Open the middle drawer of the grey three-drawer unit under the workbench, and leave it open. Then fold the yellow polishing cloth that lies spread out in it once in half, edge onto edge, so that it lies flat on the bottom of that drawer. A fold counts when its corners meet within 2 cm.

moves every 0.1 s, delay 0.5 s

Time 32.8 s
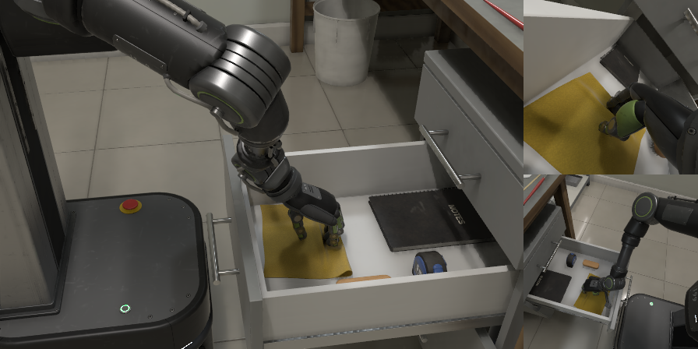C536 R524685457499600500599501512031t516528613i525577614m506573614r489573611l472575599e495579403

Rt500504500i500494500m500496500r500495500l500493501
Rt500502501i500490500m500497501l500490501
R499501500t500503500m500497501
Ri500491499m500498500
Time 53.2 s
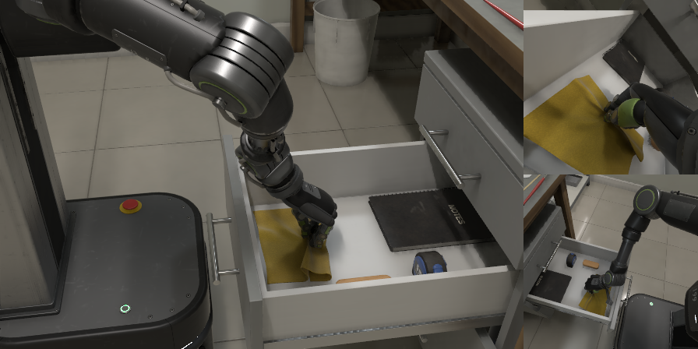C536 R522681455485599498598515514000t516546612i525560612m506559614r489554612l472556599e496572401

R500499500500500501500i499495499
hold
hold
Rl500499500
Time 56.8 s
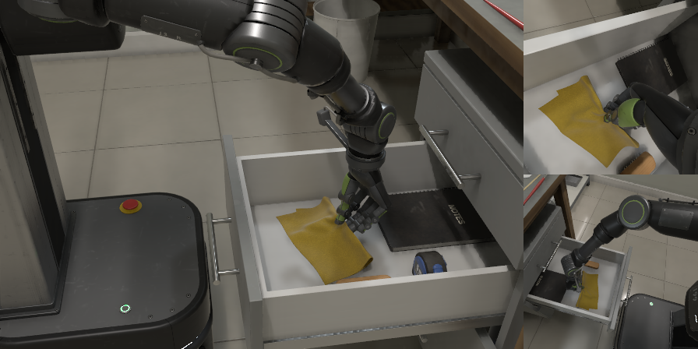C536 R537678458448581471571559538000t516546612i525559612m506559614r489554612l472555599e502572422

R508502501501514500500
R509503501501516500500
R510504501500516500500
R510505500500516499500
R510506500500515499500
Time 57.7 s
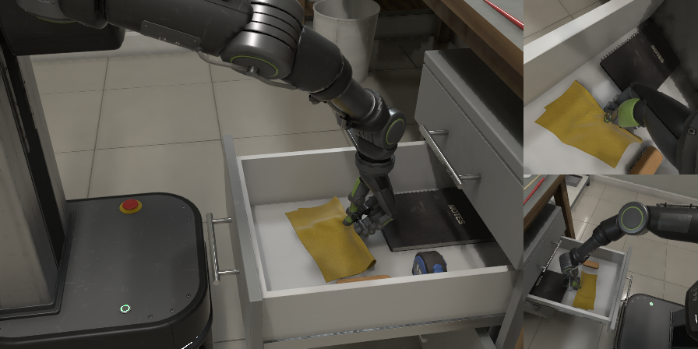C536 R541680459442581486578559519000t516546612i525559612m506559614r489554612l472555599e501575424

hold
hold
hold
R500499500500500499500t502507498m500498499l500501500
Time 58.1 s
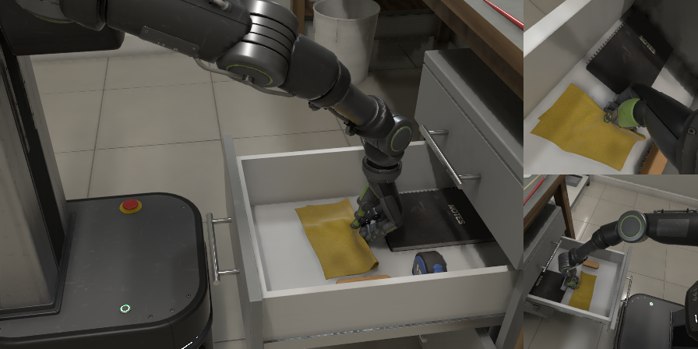C536 R545682459441581497581559505000t516546612i525559612m506559614r489554612l472555599e499580427

R500498500t501501500i500499500m500500499r500504500l500504501
R500498500499500498500t501490501i500506501m500507500r500513501l500510501
R500498501t500483501i500512502m500512500r500517500l500514501
R501497501t500482501i500513502m500512501
R503494501500499498500t500497500i500501500m500499500r500499499l500502500
R507487501500498493500t500498500i500501500m501500500r500500499l500504500
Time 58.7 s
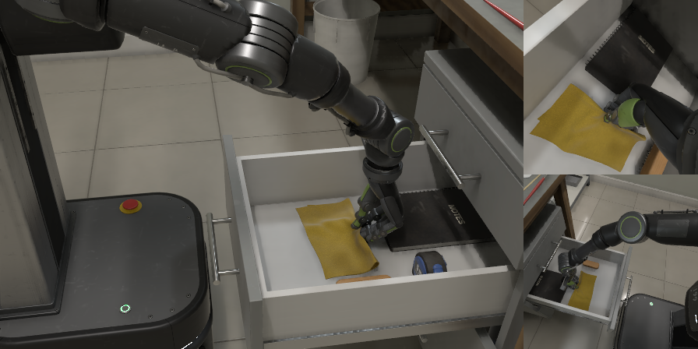C536 R545682459441581497581559505000t516546612i525559612m506559614r489554612l472555599e499580428

R508480502501497488500t500499500i500501500m500501500r500501500l500504500
R503478502501497484500t500495500i500506501m500505500r500506500l500507500
R495482501501497483500t500497500i500503500m500502500r500503500l500503500
R488489500501497485500t500497500i500503500m500503500r500503500l500503500
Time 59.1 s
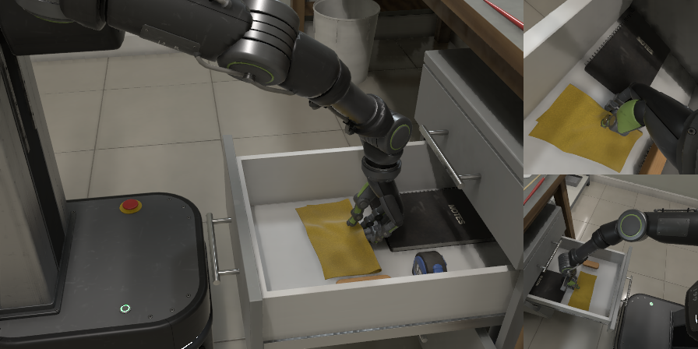C536 R545682459443582497582557504019t516533613i525568614m506569614r489569612l472567600e500579427

R482494499502498488500r500502500
R480498498502498490500i500503500m500501500r500501500e500480507
R481499498501498491500t500499500i500504500m500501500r500501500e500493495
R484499500501499491500l500501500e499501483
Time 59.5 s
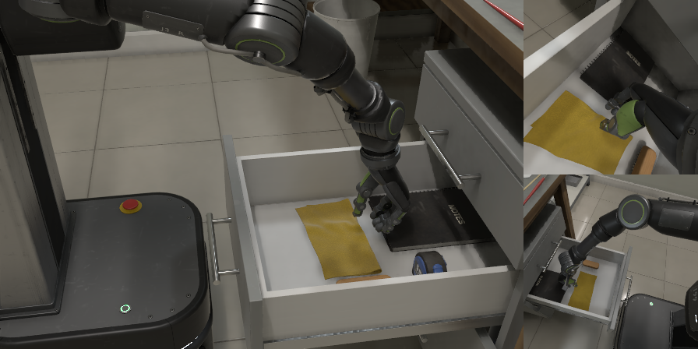C536 R548675460456590495590544508023t516530613i525570614m506570614r489570611l472571599e503568423

R492497501501499493500e499502486
R497499501501500497500
hold
hold
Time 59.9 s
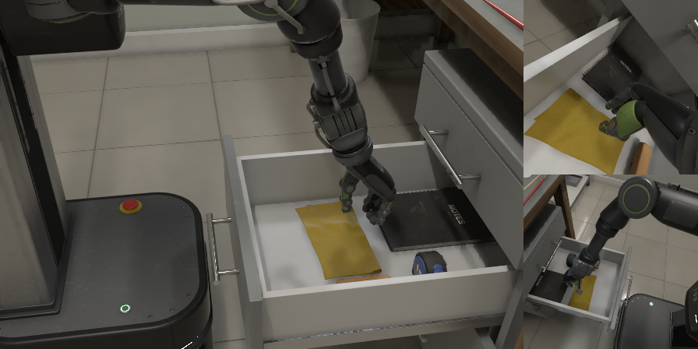C536 R543672459474597496596526513027t516528613i525569614m507573614r489573611l472574599e504555426

R490501507499498502500
R479503514498496504500
R470505519497495505500
R466506521497494505500
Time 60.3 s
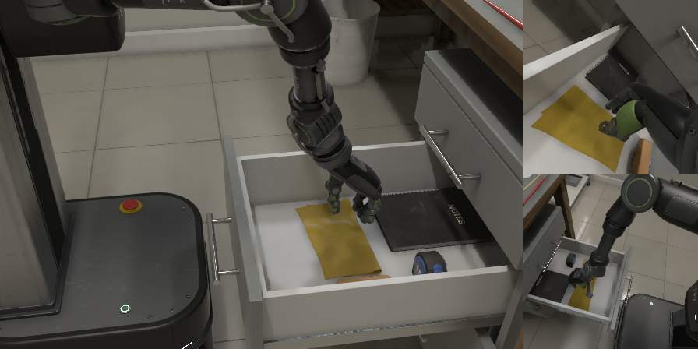C536 R539672459483599497598517514027t516528613i524570614m507573614r489573611l472574599e503556421

R464507522497494505500
R464507522497494505500
R470510518497495505500
R478513514498497504500
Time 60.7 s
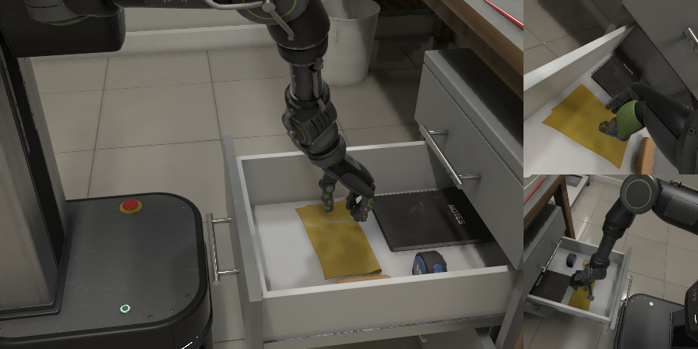C536 R533673463480598495596521517028t516528613i524570614m507573614r489573611l472574599e503555425

R489514508499498502500
R495514503
R499508500
hold
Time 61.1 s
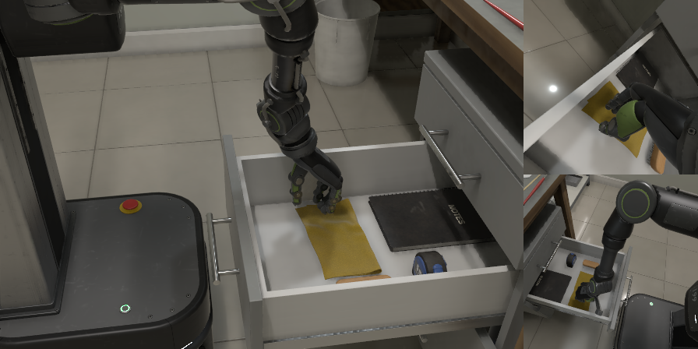C536 R520676470475596490593527523028t516527613i524570614m507573614r489573611l472574599e503556431

hold
hold
R500500501498504499500
R499501502495509498500
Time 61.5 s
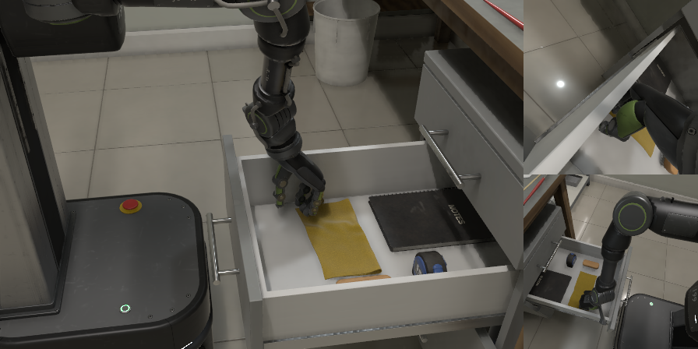C536 R514682474471595487591531526028t516527613i524570614m507573614r489573611l472574599e503561436

R498501502495510498500
R499501501497506499500
R500501501
hold
R501501500
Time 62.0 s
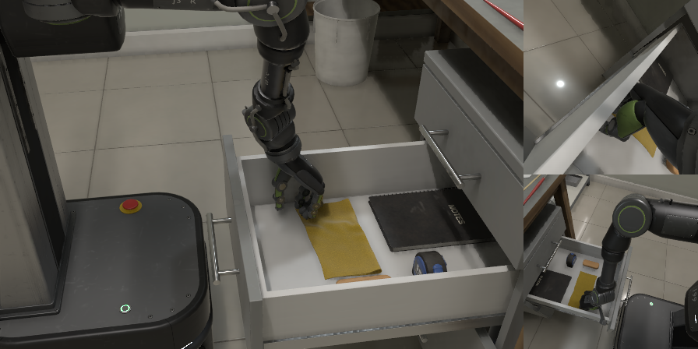C536 R514682474472595486593531522028t516527613i524570614m507573614r489573611l472574599e502562438

R503501501500502500500
R504501502500503500500
R505501503500504500500
R506501503500503500500
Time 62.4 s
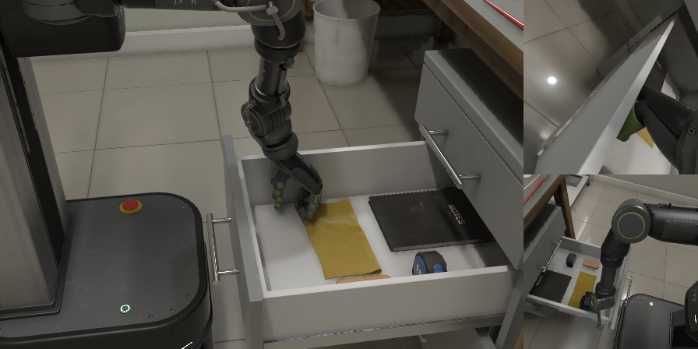C536 R514683474472595485594530513028t516527613i524570614m507573614r489573611l472574599e502563440

R506501502500503500500i501506500
R504501502
Ri501508500
Ri501509500
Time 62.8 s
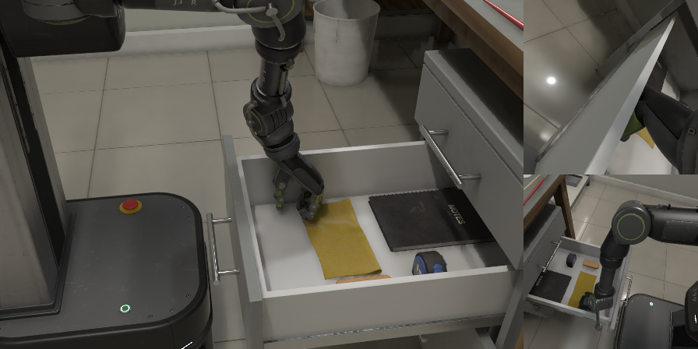C536 R515684475471595485595530511027t516527613i524570614m507573614r489573611l472574599e502564440

Ri501510500m500502500
hold
R500496499t500499500i501510500m500502501
R500489499i501510500
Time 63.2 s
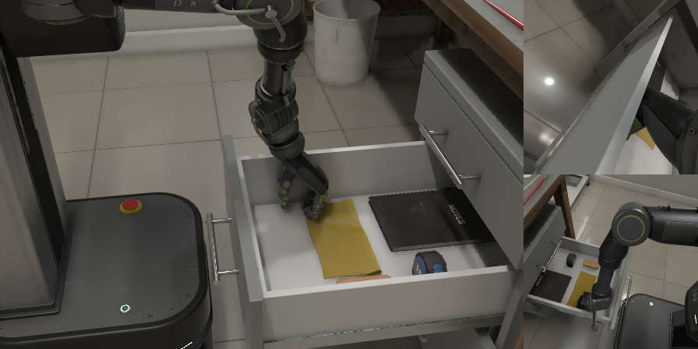C536 R517684476471595487595530507027t516527613i524569614m507572614r489573611l472574599e502565441

R505483493501500499500i501506500m500500501
R512481483502500497500i500499500m500499499
R519484473504499496500m500499499
R521486469505498495500i500498500
R521486469505498495500
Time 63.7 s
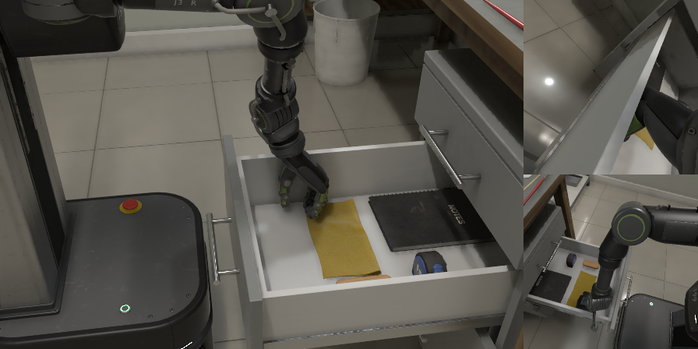C536 R517683476471595487595530508031t516527613i525574614m507574615r489573611l472574599e502564440

R521487469505499495500
R519489474504499496500
R514492480503499497500
R508494489
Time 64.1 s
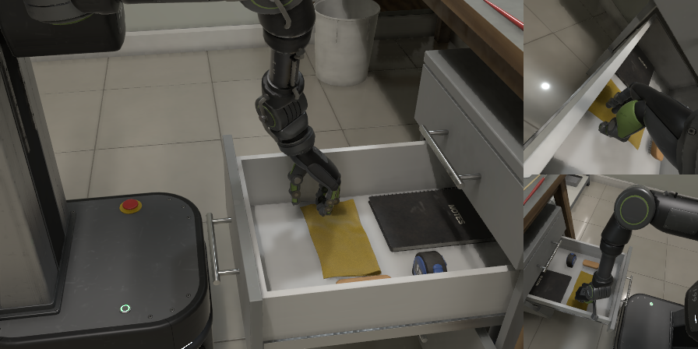C536 R523676468475596490596526510030t516527613i525573614m507573614r489573611l472574599e503557434

R503497495
hold
hold
R494509504
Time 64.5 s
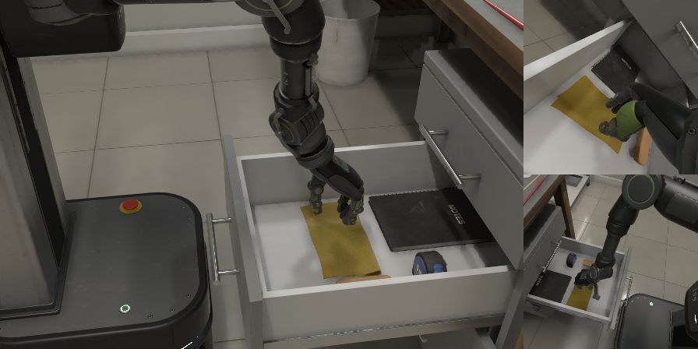C536 R532671456482598497597518513030t516527613i525573614m507574614r489573611l472574599e503552419

R489518509500499499500
R487524510
R489524509e500527502
R494520505
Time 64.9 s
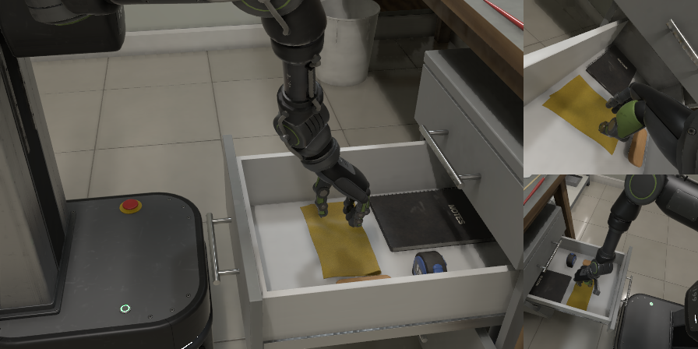C536 R533670454482598497597518514030t516527613i525573614m507574614r489573611l472574599e503551418

R498515502
R499508500
R499502500
hold
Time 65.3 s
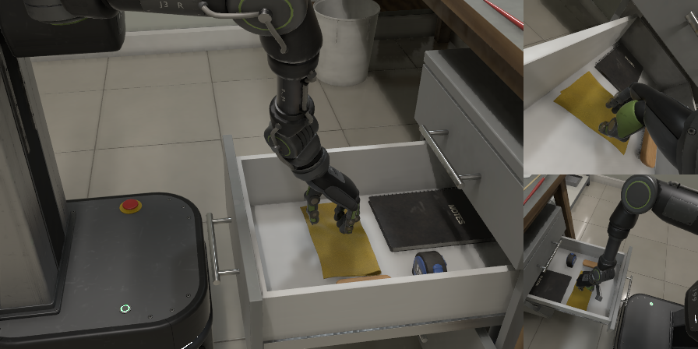C536 R529678457483598497597517514030t516527613i525573614m507574614r489573611l472575599e503558419

hold
hold
R500500500
R500501500
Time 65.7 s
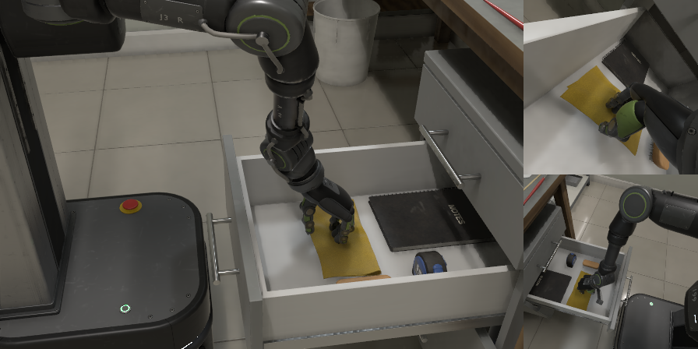C536 R528683458483598497597517514030t516527613i525573614m507574614r489573611l472575599e503565420

hold
R500501501
R503501501
R506501500
R508501499
R510501499
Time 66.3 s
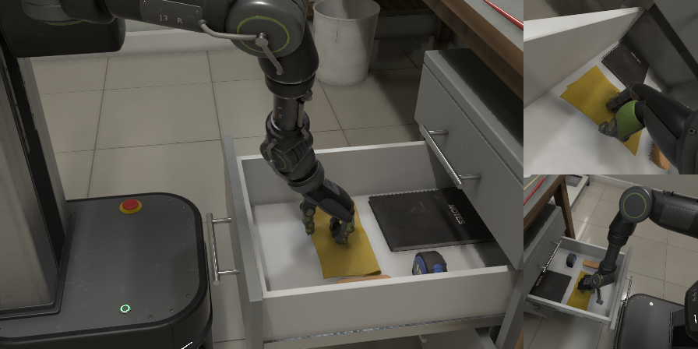C536 R528684458483599497597517514030t516527613i525573614m507574614r489573611l472575599e503565420

R511501500m500501501
R511501500
R509501499m500502501
R507501499m500503501
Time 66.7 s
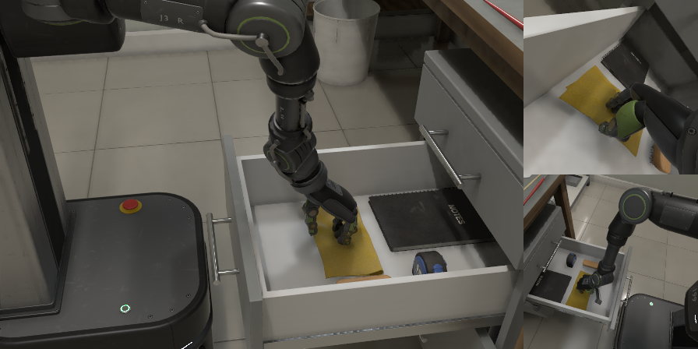C536 R530684458483599497597517514030t516527613i525573614m507573614r489573611l472575599e503565421

R504501500i499501500m500504501
hold
Rm500505501
Ri500501500
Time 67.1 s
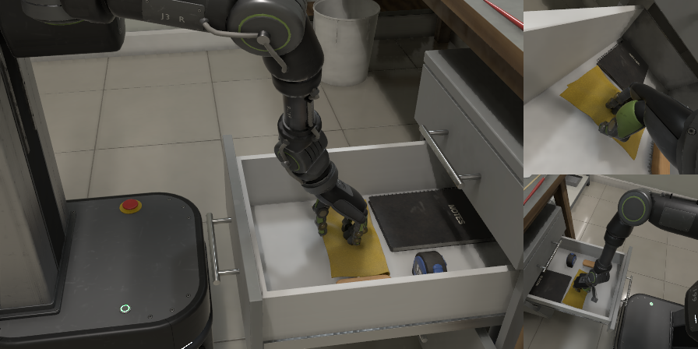C536 R535684458483599497597517514029t516527613i525573614m506571614r489573611l472575599e503565423

R499501500m500506502
hold
R499500500
R498494500
R497487501501500501500m500506501
R490483505501500502500m500502500
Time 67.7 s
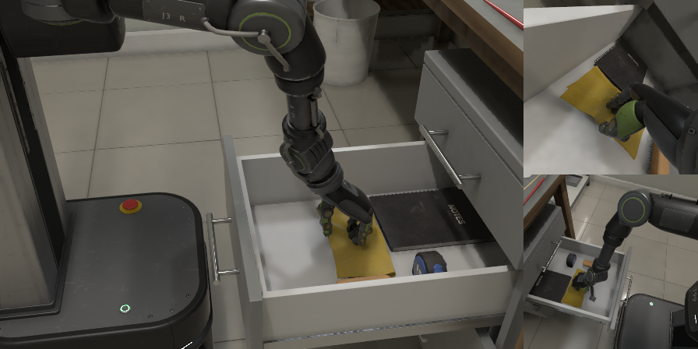C536 R536684458483599497598517514029t516527613i524573614m506572614r489573611l472575599e503566423

R482484508500500503500m500497499
R481488509
R485492507500500502500m500497499
R492496504
R497498502500500501500
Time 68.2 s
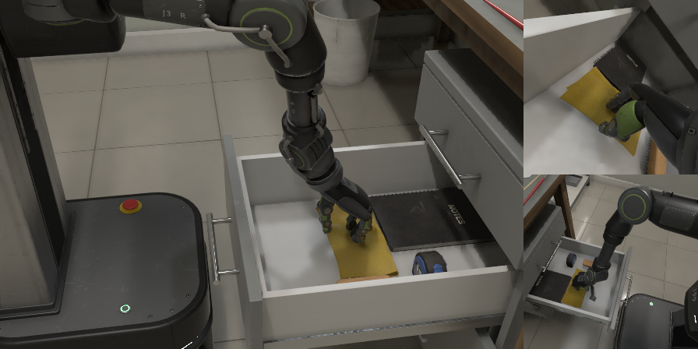C536 R536682458483599498597517514032t516527613i524572614m506577616r489573611l472575599e503563422

hold
hold
R496501509498500501500
R492503518496500502500
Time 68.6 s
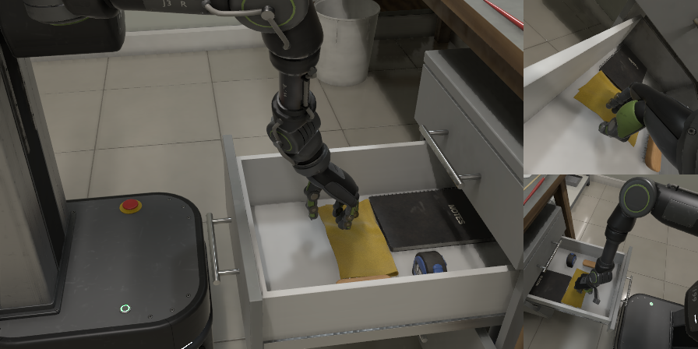C536 R528676461480598498597520514030t516527613i524572614m506574614r489573611l472575599e503557423

R490504526494500503500
R489504527494500503500e497504533
R491506523495500502500e497508524
R492509518496500502500
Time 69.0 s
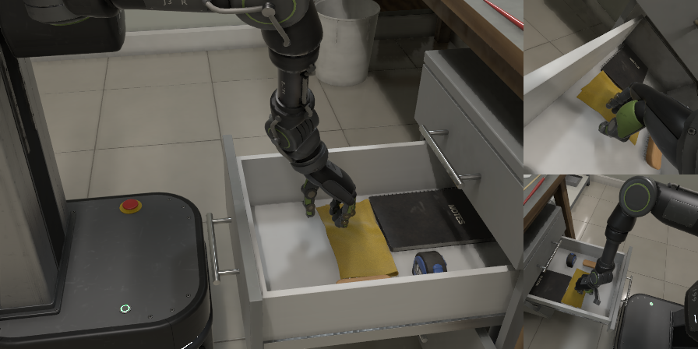C536 R528676461479598498597521514030t516527613i524572614m506573614r489573611l472575599e503557423

R496511510
R498510503
R500505500
hold
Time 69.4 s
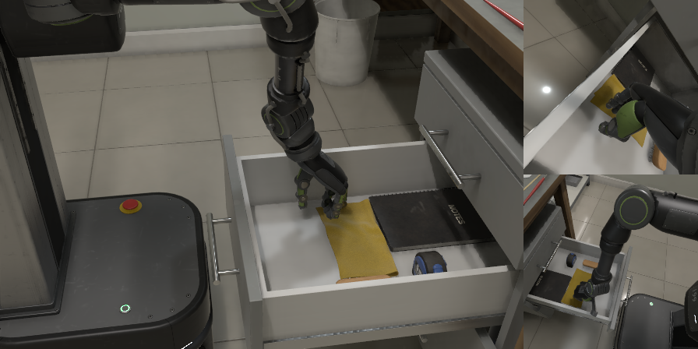C536 R525678470476597491596525513030t516527613i524572614m506573614r489573611l472575599e503558435

hold
hold
R500500499
hold
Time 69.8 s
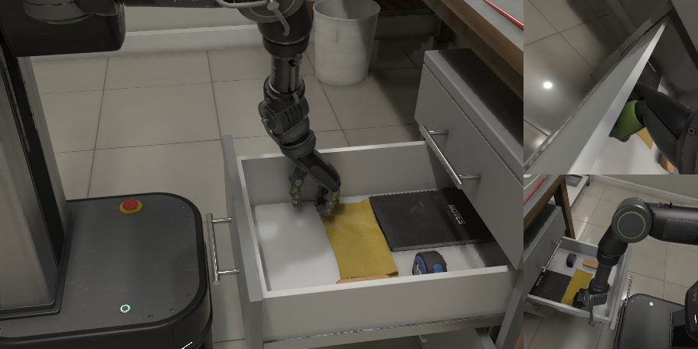C536 R523682475474596488595528512030t516527613i524572614m506573614r489573611l472575599e502562440

R500501499
R500501500
R500501500
R500501500
R501501501
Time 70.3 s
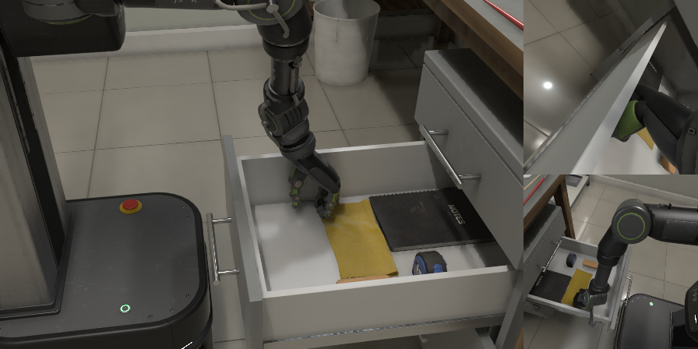C536 R523683475474596488595528512030t516527613i524572614m506573614r489573611l472575599e502563440

R502501502500501500500
R503501502500502500500
R504502502500502500500i501501500
R505501502500502500500i501502500
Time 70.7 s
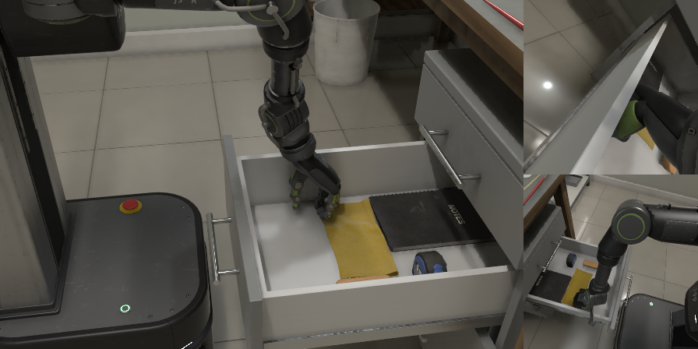C536 R523683474474596488595528512030t516527613i524572614m506573614r489573611l472575599e502563440

R505501503500502500500i501504500
R504501503500502500500i501505500
R503500502i501506500
R501500501500501500500i501507500
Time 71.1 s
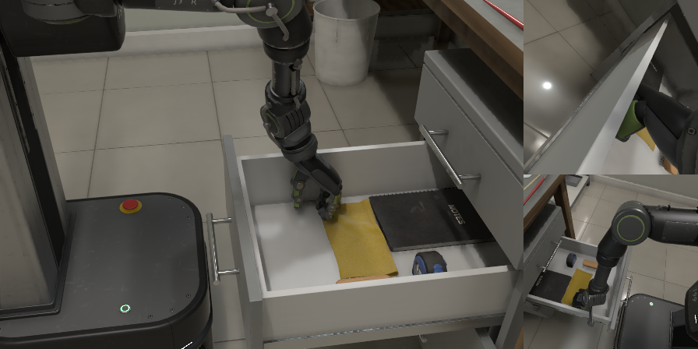C536 R524684475474596488596528510029t516527613i524571614m506573614r489573611l472575599e502564441

Ri501508500
hold
R500501500i500508500m500501501
hold
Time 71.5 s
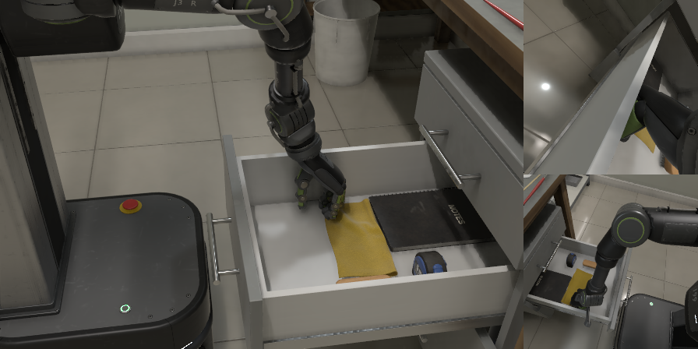C536 R526684476474596489596527508028t516527613i525569614m506573614r489573611l472575599e501565441

Ri500508500
Rm500501500
R499496499i501507500
R500487497i501507500
R504479488501499499500i501503500
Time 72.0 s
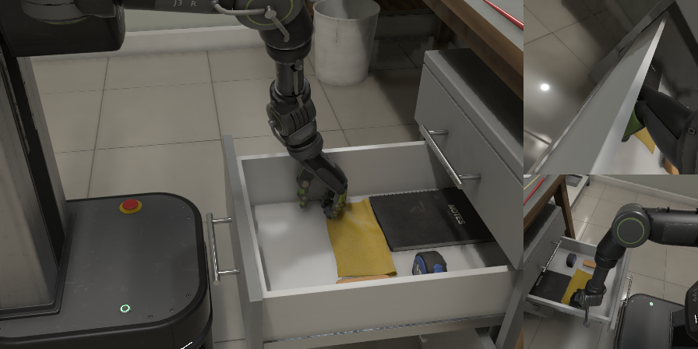C536 R526684476474596489596527507029t516527613i525571614m506573614r489573611l472575599e501565441

R508478474503498497500i500498500
R511480462504498496500i500496500
R511482459505497495500
R510485464505497496500
R507489472504498497500
